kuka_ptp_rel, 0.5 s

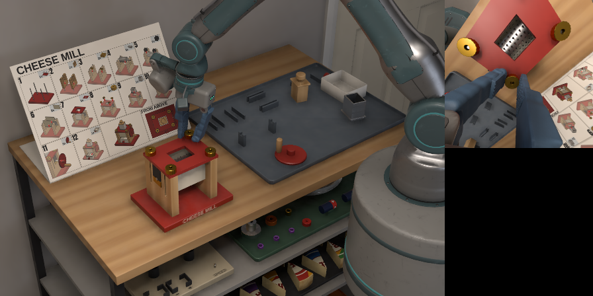R joints -36 33 105 -2 36 98, 488 331 153, 9 5 -99, 86 50 11, 24. Torso joints 269. Base. Camera -759 1073 1165, 67 -46 -59, -56 -83 1

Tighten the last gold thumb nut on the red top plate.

PTP_REL {A1 -0.69, A2 0.40, A3 -0.76, A4 -4.77, A5 1.79, A6 31.68}
GRIP(0.2)
